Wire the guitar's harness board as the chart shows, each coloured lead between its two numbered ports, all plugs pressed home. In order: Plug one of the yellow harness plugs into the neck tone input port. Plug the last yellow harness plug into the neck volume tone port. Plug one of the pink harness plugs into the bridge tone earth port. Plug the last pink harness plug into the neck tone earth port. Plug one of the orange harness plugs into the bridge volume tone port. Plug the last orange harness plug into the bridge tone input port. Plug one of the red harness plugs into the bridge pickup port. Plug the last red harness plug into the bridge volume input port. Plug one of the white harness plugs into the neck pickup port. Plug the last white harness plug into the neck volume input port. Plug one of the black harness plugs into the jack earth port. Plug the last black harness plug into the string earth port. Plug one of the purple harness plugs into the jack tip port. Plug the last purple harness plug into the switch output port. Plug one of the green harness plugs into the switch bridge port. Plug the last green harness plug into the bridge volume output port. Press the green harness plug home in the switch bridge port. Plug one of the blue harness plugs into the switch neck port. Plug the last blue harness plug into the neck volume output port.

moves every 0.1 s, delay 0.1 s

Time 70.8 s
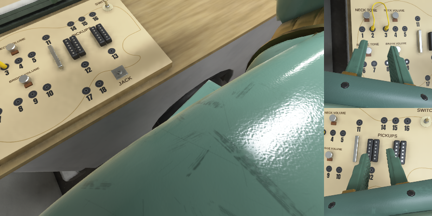C569 R454550326456582537564500577027e539499345 L398541286480582554594500534033e386511190 E455569

B488465512
B486462512
B485460513
B485458514
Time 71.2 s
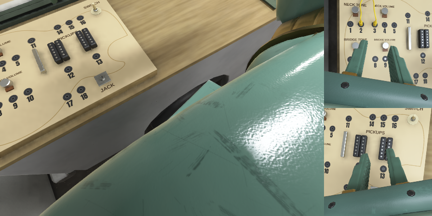C569 R454550326456582537564500577027e539499345 L398541286480582554594500534033e387511190 E455569

B484455515
B483453515
B483451516
B482449517
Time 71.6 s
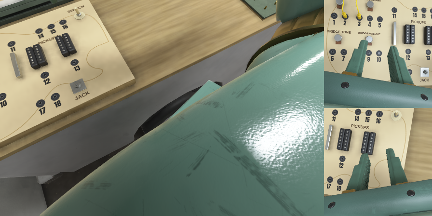C569 R454550326456582537564500577027e539499345 L398541286480582554594500534033e386511190 E455569

B481447517
B481447517
B481445518
B480444519
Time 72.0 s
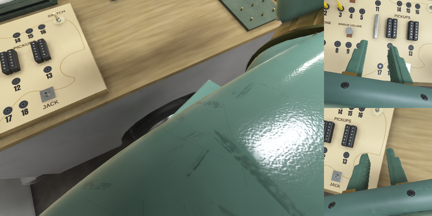C569 R454550326456582537564500577027e539499345 L398541286480582554594500534033e386511190 E455569

B480444519
B480444518
B480443518
B480443519
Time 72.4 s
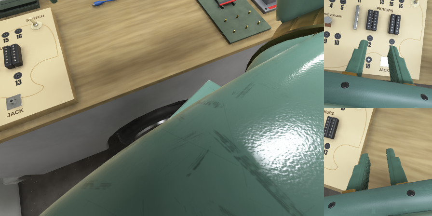C569 R454550326456582537564500577027e539499345 L398541286480582554594500534033e386511190 E455569

B480444519
B480444518
B480444518
B481446518
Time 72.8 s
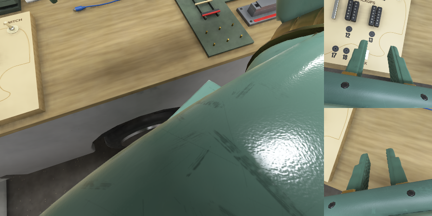C569 R454550326456582537564500577027e539499345 L398541286480582554594500534033e386511190 E455569

B481448517
B481448517
B482450517
B483451516
